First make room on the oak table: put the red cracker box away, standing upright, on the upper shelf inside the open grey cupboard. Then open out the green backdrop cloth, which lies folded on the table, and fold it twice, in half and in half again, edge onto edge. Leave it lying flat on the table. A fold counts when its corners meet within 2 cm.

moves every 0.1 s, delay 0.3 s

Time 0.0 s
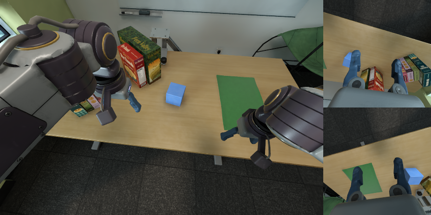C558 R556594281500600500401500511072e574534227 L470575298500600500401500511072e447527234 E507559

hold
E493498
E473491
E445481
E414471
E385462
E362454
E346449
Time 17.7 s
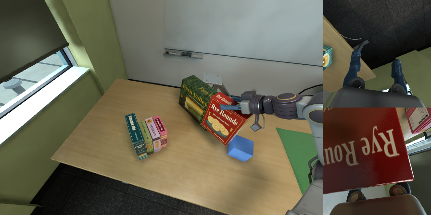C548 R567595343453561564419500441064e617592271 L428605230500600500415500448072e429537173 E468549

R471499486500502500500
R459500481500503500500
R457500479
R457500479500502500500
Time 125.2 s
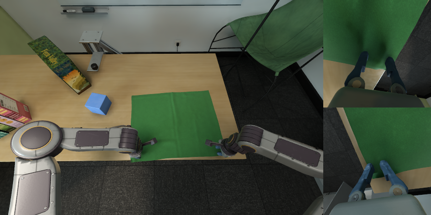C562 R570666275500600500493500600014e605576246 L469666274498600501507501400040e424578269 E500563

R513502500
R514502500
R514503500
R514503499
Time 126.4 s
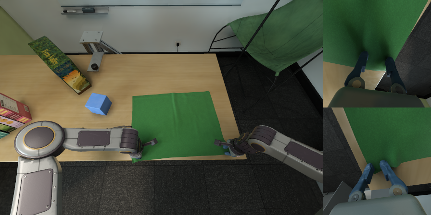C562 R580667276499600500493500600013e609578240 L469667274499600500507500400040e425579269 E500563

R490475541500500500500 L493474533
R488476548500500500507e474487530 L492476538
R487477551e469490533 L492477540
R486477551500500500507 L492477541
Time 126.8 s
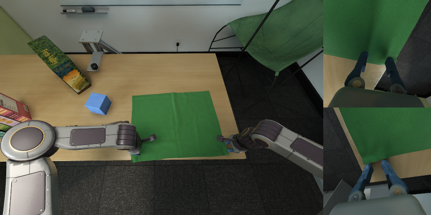C562 R581659281500600500492500600022e608574241 L468659278499600500507500400040e423573267 E500563

R486478551 L491478541
R486478551501500500507 L492478541
R486478552 L491478541
R487479549 L492478539
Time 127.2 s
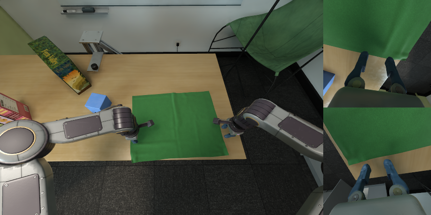C562 R577651298500600500492500600033e597570252 L465651292499600500507500400040e424569266 E500563

R491485534 L494485527
R495493517
hold
hold
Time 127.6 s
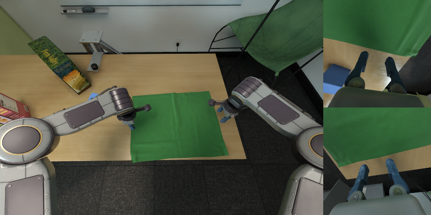C562 R572643316500600500492500600040e580568263 L462643306499600499507500400040e430565267 E500563

hold
R504517499 L498517501
R507535498 L496535500
R510548496 L494548499
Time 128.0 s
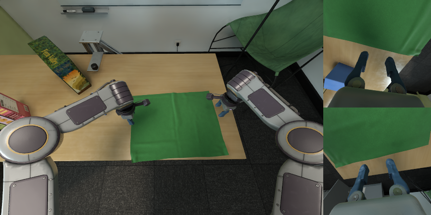C562 R571641320500600500492500600040e575569266 L462641309499600500507500400040e432565267 E500563

R510549496 L494550500
R508543497 L495544500
R505535498 L497536500
R503528499 L498528500
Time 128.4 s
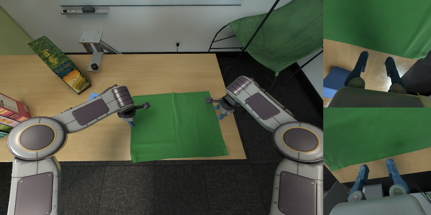C562 R572651319500600500492500600040e577574266 L460651310498600500507500400040e431570269 E500563

R502522500 L499522500
R501514500 L499514500
R500506500
R500504500500500500490 L500504499500500500490
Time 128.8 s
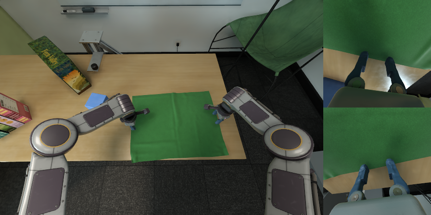C562 R575664318500600500492500600040e577582267 L459664310498600500507500400040e432578270 E500563

R500504500500500500490 L500504499500500500490
R500504500500500500490 L500504499500500500490
hold
R500504498500500500493 L500504498500500500494
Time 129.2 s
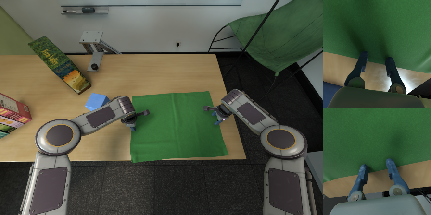C562 R575667319500600500492500600040e577584267 L459667310498600500507500400040e432580270 E500563

hold
hold
hold
R499504498500499500493 L499504498500500500492
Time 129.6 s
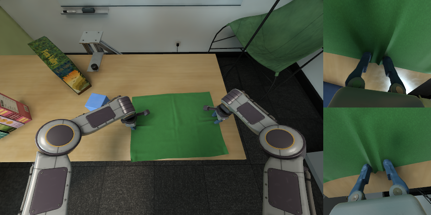C562 R575667319500600500493500600026e577584267 L459667310498600500507500400026e432580270 E500563

hold
hold
R500504498500500500500
R500504498500500500493 L499503498500500500494
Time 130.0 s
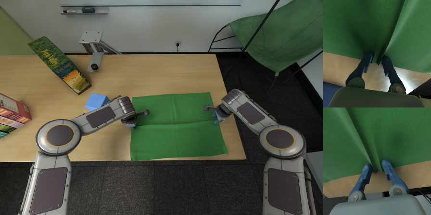C562 R575667319500600500492500600020e577584267 L459667310499600500507500400020e432580270 E500563

hold
hold
L500503499
hold
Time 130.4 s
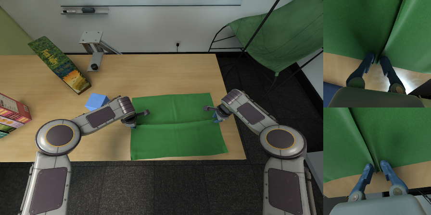C562 R575667319500600500492500600013e577584267 L459667310499600500507500400013e432580270 E500563

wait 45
R499503499500500500497 L500503499500500500496
hold
L500503499500500500496
R499503499500500500497
hold
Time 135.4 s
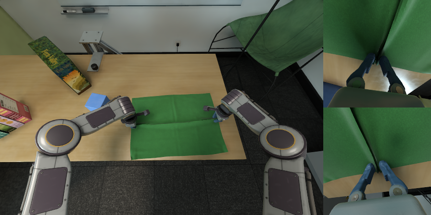C562 R575667319500600500492500600010e577584267 L459667310498600500507500400010e432580270 E500563

hold
R500503499500500500495 L499502499500500500495
hold
hold
L499503498
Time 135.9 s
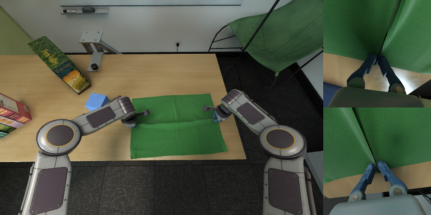C562 R575667319500600501492500600005e577584267 L459667310499600500507501400005e432580270 E500563

hold
hold
hold
hold
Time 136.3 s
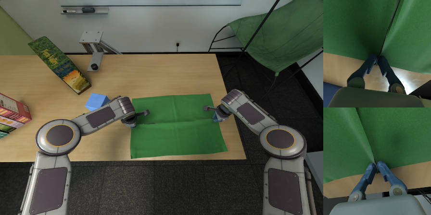C562 R575668319500600501492499600002e577584267 L459667310499600501507501400003e432580270 E500563

R499501498 L500502498
R499496498 L500496498
R500489498 L500490498
R500483499 L499484499
R500482501 L500482501
R500488501 L500487500
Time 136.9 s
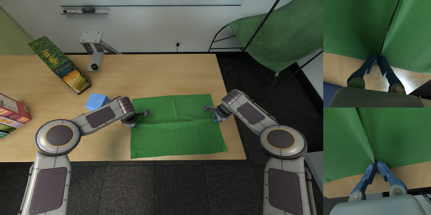C562 R575667319500600501492499600001e577583267 L459667310499600501507501400002e432580270 E500563

R500494500
hold
hold
hold
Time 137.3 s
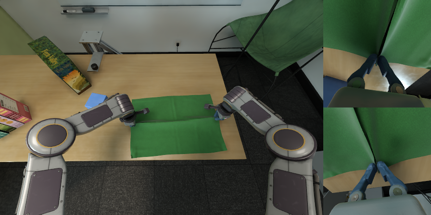C562 R575662319500600501492499600002e578580267 L459662310499600501507501400002e431576270 E500563

hold
hold
R501481500504501500500 L499481507503502500500
R501462501507503501500 L499461514507503500500e494480495
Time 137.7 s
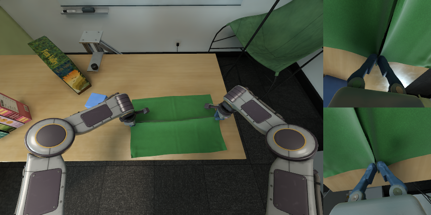C562 R575661319500600500492500600002e578579267 L459661310499600500507501400002e431576270 E500563

R500447503509504501500 L499447519509504501500
R499445505510504501500 L498446520510504501500
R495447509510504501500 L495448522510503501500
R493449514511503500500 L492450524511502501500
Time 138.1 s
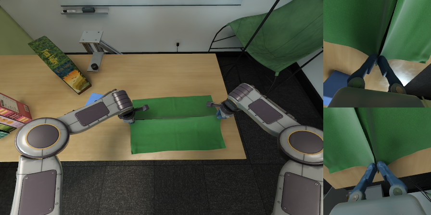C562 R575653319500600506494494600002e581576265 L459653313499600506505506400002e430573269 E500563

R489453521511501500500 L489453528512501501500
R486455527512500500500 L486456530512501500500
R484460531512500500500 L484460532513500500500
R483465533513500500500 L483465533513500500500
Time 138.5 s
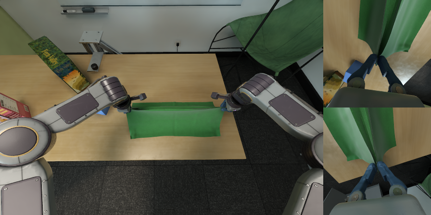C562 R573635322500598519499481598002e586565259 L457635321498598518501518402002e429563266 E500563

R482474534513500500500 L481475534513500501500
R481485535513500500500 L481485535513500501500
R480494535513500500500 L480495535513500501500
R481501530512500500500 L481501529512500500500
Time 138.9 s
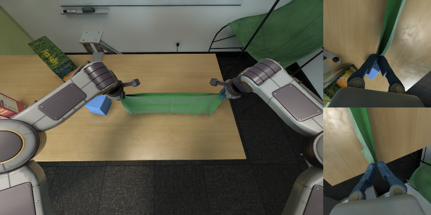C562 R568621333500595533499467595002e581560260 L452621332499595533501533405002e429558263 E500563

R487508509509500500500e508509500 L486508509509500500500
R493515485 L493515485
R498519467 L498519467
R501521460 L500521460
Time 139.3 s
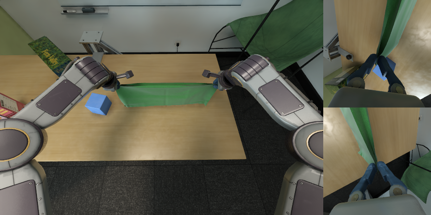C562 R561619344500589546498454589002e574561263 L445619343498589546501546411002e428559264 E500563

R501522459500500501500 L500522460
R501524460 L500524460
R501526459500500500500 L500526459500500500500
R500528459500500500500 L500528459
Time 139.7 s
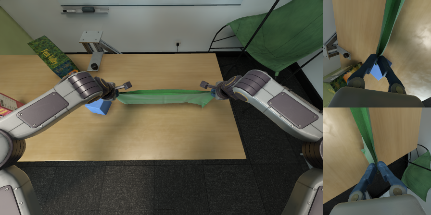C562 R560625334500587549499451587002e584562259 L444625333498587549501549413002e417559260 E500563

R500529460501500500500 L500529460501500500500
R501529460 L501529461
R501529460 L501529461501500500500e485515496
R501530460500500500500 L500529460e487515497
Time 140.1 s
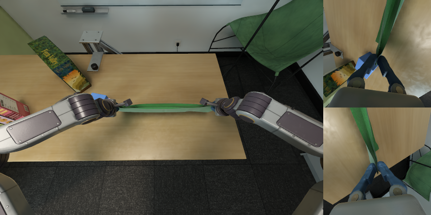C562 R560634320500587550499450587002e594565253 L444634319498587549501549413002e409560256 E500563

R500529460501500500500 L500529460501500500500
R500529460 L500529460
R500529461501500501500 L500529461501500500500
R501529461e513520489 L500528461
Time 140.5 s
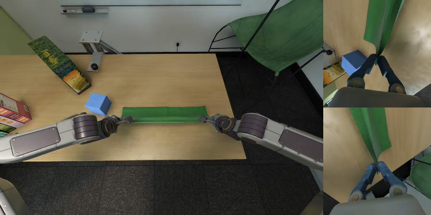C562 R560644306500586551499449586002e601569248 L444644305498586551501551414002e403565254 E500563

R501527462501500500500e512521490 L500527462501500500500
R501525463 L500525463
R500521465 L500522466
R500518468 L501518468
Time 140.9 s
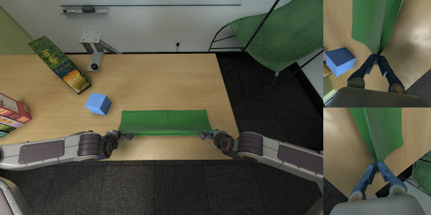C562 R560654292499585552499448585002e605575245 L444654291498585552501552415002e401569254 E500563

R500515470 L500515470
R501513472500500500510 L500513473500500500510
R500509481500500500507 L500509481500500500507
R500504491
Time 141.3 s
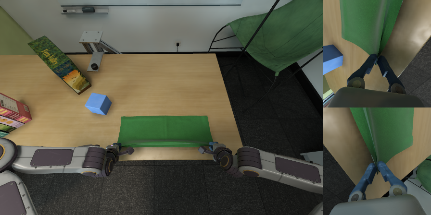C562 R560662280500585553499447585002e609581241 L444662279498585552501552415002e402575257 E500563

hold
R500500500500500501507 L500500500500500500508
hold
hold
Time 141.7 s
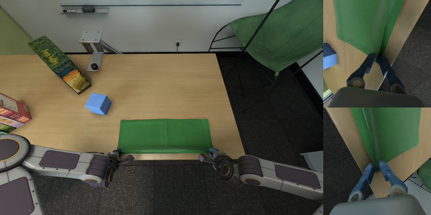C562 R561665274500585553499447585009e611584238 L445664272498585553501553415007e405578259 E500563

hold
hold
hold
R500499500499500500500 L499500500499500500500
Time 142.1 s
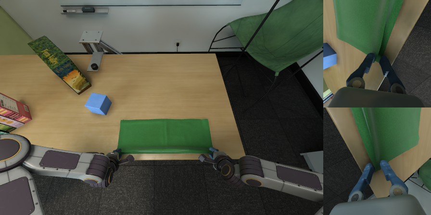C562 R561665274499585553499447585016e611584237 L445664272498585553501553415015e405578259 E500563

R503495499494500500500 L495496499494500500500
R507490498488499500503 L492490497488500500503
R510485497483500499500 L490484497483500500500
R512481498482500499516 L490480498482500500515
R512474502481501499500 L490474502481500500500e484478477
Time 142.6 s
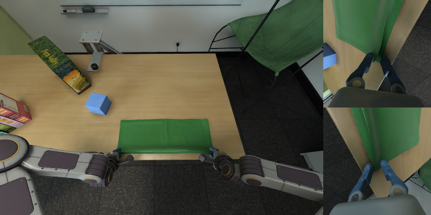C562 R561664274499586551499449586016e611584238 L444664272498586551501551414016e404577258 E500563

R511468506481501499519 L490468506481500500521
R511464509481500499500 L490464509481500500500
R510464509482500499500 L490464510482500500500
R506474507487500500500 L494475507488500500500
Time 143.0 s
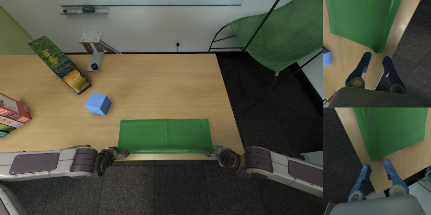C562 R564658273499595533498467595032e611576237 L440658271498595532501532405031e397569250 E500563

R503487503 L497487503
hold
hold
hold
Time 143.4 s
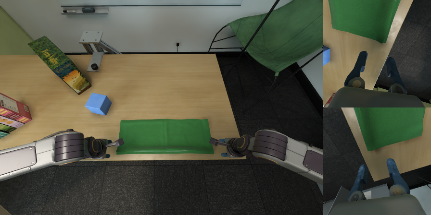C562 R568646276500599513498487599043e608569238 L437646274499599512501512401044e395562245 E500563

hold
Le504493499
Le508485499
Le512479498
R497500502500499500500 L502500500499501500500e515477500
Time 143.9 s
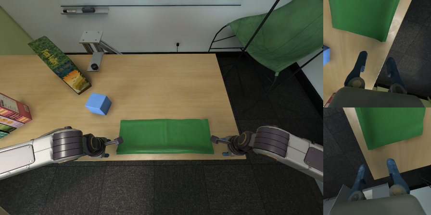C562 R568645276500599511498489599043e608568238 L437645274498599511500511401044e396562245 E500563

R487503507499492500500 L508502500500506501500e520480505
R477506513498485501500 L514503501500512502500e521486510
R470508518497479501500 L519504501500516502500
R467508519496478501500 L520505501500518502500
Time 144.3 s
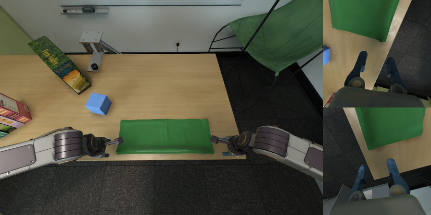C562 R568645276500599511498489599043e607568239 L437645274498599510500510401044e399556245 E500563

R466508519497477501500 L521506500500518502500
R466508519497478502500 L521506500500518502500
R467508519497478502500 L521505500500518502500
R467508519497478502500 L521505501500518503500
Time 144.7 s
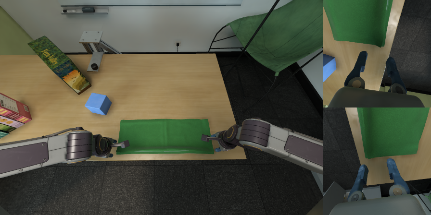C562 R559647282497600507477493597043e600566248 L443646275497599511483510402044e407552249 E500563

R466508519497477501500 L521505501500518503500
R466508519497477501500 L521506501500518502500
R467508519497477501500 L521505500500518502500
R467508519497478502500 L520505500500517502500
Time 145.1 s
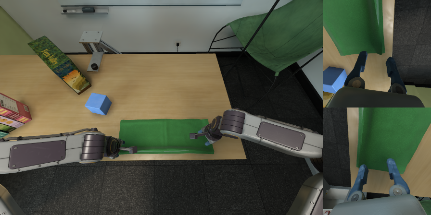C562 R547650288495600501452497588043e588565258 L450648275496599511462509408044e415551254 E500563

R467508519497478502500 L521505500500517502500
R467508519498478502500 L521506501500518502500
R467508519498477502500 L521506501500518503500
R467508519497477501500 L520505501500518503500
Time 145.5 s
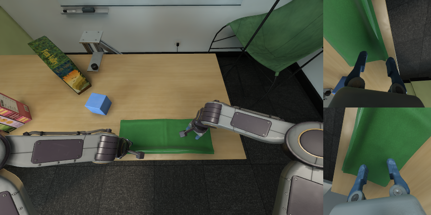C562 R535653295494600495430499571043e575567265 L458650275496599512442508419044e423552258 E500563

R468508519497478501500 L521505500500518503500
R468508519497478501500 L520505500500517502500
R468509519497478501500 L521505500500517502500
R468509519497478501500 L521505501501518502500
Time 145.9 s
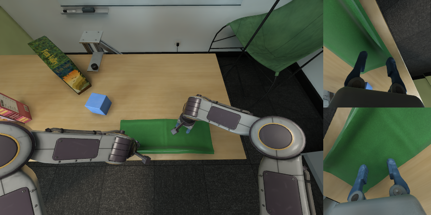C562 R523656302494599489413500549043e559570269 L465652275495599513426505433044e432553261 E500563

R468508519498478501500 L521506500501518502500
R470508518498479502500 L523506500500518502500
R474507515499482502500 L528507500499518502500
R480507511499486501500e483527493 L535509500497519501500
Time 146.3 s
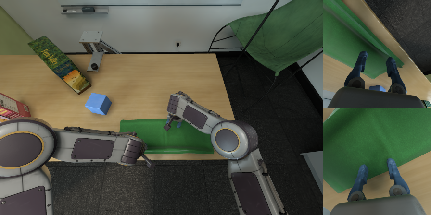C562 R512660308497599483403501524043e539577270 L473654276495599514413503451044e440554262 E500563

R488507507500492500500e495514497 L543511500496519500500
R496507504e502507500 L548512500494519499500e528522506
R499508502e503505501 L549513500494519498500
R501509501 L544515499494517498500
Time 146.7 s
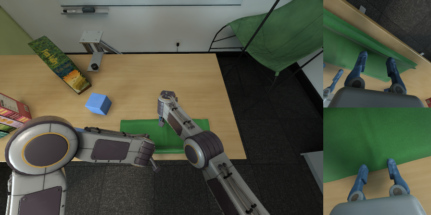C562 R503662314499598480400499501043e526590266 L482657276496599514404500472044e449556263 E500563

R501510501 L529519499
R500510500 L514521499499505499500
R500507500 L503516500
hold
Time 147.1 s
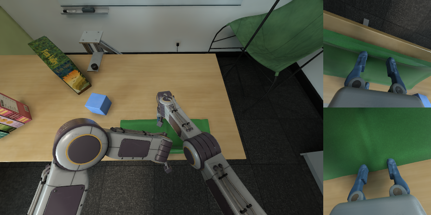C562 R501665314500598480400500498043e526593265 L499662276499600508400500495044e459563265 E500563

R500504500500500500493 L499502500500500500493
hold
hold
R500504499500500500490 L499503500500499500490e504499498
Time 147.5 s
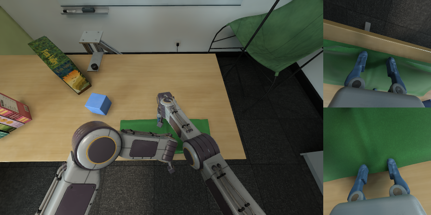C562 R501667315500598480400500498044e526595265 L502667275500600506400500499044e463568265 E500563

Le504499498
hold
R500504498500500500492 L499503499500500500493
hold
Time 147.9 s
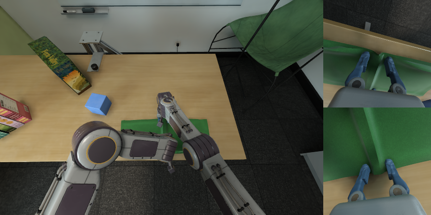C562 R501667315500598481400500498034e526596265 L502667276500600506400500499034e463568265 E500563

hold
hold
R501504498499500500493 L499503499500500500492
hold
